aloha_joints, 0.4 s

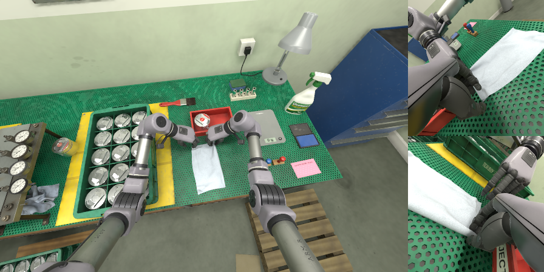R joints 38 -5 47 -143 92 81, 542 -7 17, -2 8 -100, -20 98 8, 9, tips 15 32 125, 21 57 125, 5 54 125, -11 40 66, -27 38 60. L joints 23 7 78 -134 96 101, 505 114 48, 1 -4 -100, -11 99 -4, 26, tips 15 -26 125, 22 -67 126, 5 -67 125, -11 -40 66, -27 -38 59. Torso joints 406. Base. Head 6 63. Camera 223 7 739, 44 5 -89, 11 -99 0
[0.409, 0.122, 1.364, -2.341, 1.669, 1.763, 0.27, 0.015, -0.026, 0.125, 0.022, -0.067, 0.126, 0.005, -0.067, 0.125, -0.011, -0.040, 0.066, -0.027, -0.038, 0.059, 0.667, -0.095, 0.816, -2.496, 1.601, 1.415, 0.10, 0.015, 0.032, 0.125, 0.021, 0.057, 0.125, 0.005, 0.054, 0.125, -0.011, 0.040, 0.066, -0.027, 0.038, 0.060, 0.406, 0.000, 0.000, 0.000, 0.113, 1.108]

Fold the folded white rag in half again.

[0.408, 0.125, 1.367, -2.339, 1.671, 1.764, 0.27, 0.015, -0.026, 0.125, 0.022, -0.067, 0.125, 0.005, -0.067, 0.125, -0.012, -0.040, 0.066, -0.027, -0.037, 0.059, 0.662, -0.103, 0.807, -2.495, 1.590, 1.410, 0.00, 0.015, 0.043, 0.124, 0.021, 0.050, 0.125, 0.005, 0.046, 0.125, -0.012, 0.040, 0.066, -0.027, 0.038, 0.059, 0.406, 0.000, 0.000, 0.000, 0.113, 1.108]
